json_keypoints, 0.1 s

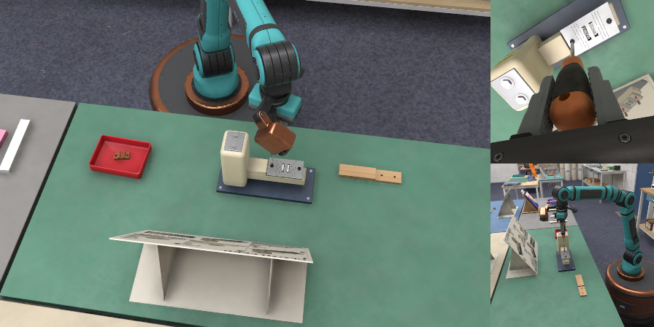R 723 289 240, -1 0 -100, 30 95 0, 33. Camera 1518 351 1295, -54 -9 -83, -14 99 -2
{"arm": {"points": [723.5, 289.5, 359.8, 714.8, 264.3, 239.8, 730.7, 314.7, 239.7]}}

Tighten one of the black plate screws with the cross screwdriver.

{"arm": {"points": [721.5, 291.2, 358.3, 713.7, 284.1, 238.3, 730.4, 297.4, 238.3]}}
